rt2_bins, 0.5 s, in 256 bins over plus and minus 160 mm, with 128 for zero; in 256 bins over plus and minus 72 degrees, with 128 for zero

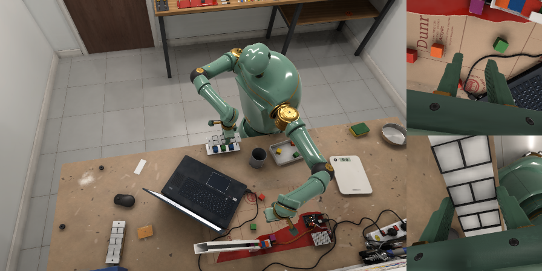R 415 133 873, 0 0 -100, -29 -96 0, 57. L 449 609 913, 0 0 -100, 96 -28 0, 31. Base. Camera 846 709 2036, -24 -47 -85, -89 45 0

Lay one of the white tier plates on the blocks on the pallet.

0 128 127 88 128 128 128 146 128 128 128 128 128 128 184 128 128 128
